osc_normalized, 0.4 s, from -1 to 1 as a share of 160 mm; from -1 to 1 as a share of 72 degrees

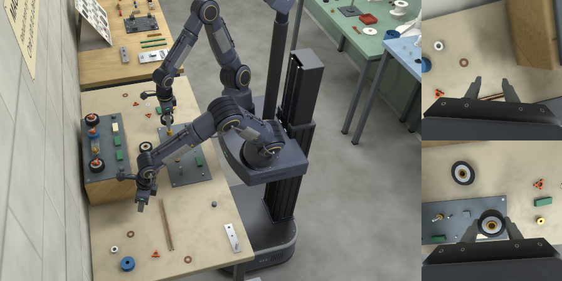R 393 -136 97, 0 0 -100, 0 -100 0, 56. L 566 271 78, 20 -7 -98, -33 -95 1, 46. Camera 551 1184 1304, -18 -68 -71, -97 26 0

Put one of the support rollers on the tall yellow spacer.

[-0.018, 0.016, -0.035, 0.000, 0.000, 0.000, 0.15, 0.399, 0.403, -0.068, 0.006, 0.033, 0.061, 0.15]
